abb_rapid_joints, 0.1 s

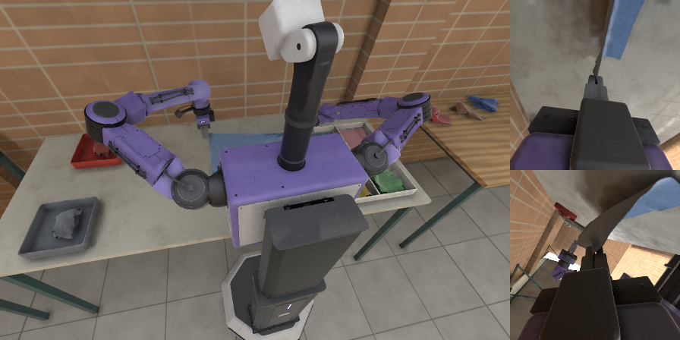R joints 118 63 36 106 15 -55 38, 466 -158 965, 2 92 -40, -71 -27 -65, 6. L joints 120 47 59 107 -45 -92 -12, 485 195 992, 0 0 -100, -100 3 0, 2. Torso joints 755. Base. Camera -306 190 1667, 63 -17 -76, -23 -97 3
T_ROB_R: MoveAbsJ [118.0,62.6,35.7,106.3,15.0,-54.5,38.3], vmax, fine, tool0;
T_ROB_R: g_MoveTo 6.4;
T_ROB_L: MoveAbsJ [120.5,46.8,59.0,107.4,-45.0,-92.0,-11.6], vmax, fine, tool0;
T_ROB_L: g_MoveTo 1.9;
Set_torso [755.3];
Set_base [0.0,0.0,0.0];

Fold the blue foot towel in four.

T_ROB_R: MoveAbsJ [112.5,58.9,38.3,100.8,17.8,-55.4,34.9], vmax, fine, tool0;
T_ROB_R: g_MoveTo 7.2;
T_ROB_L: MoveAbsJ [117.3,44.7,58.8,103.5,-47.2,-89.5,-14.0], vmax, fine, tool0;
T_ROB_L: g_MoveTo 0.0;
Set_base [0.2,0.0,0.0];
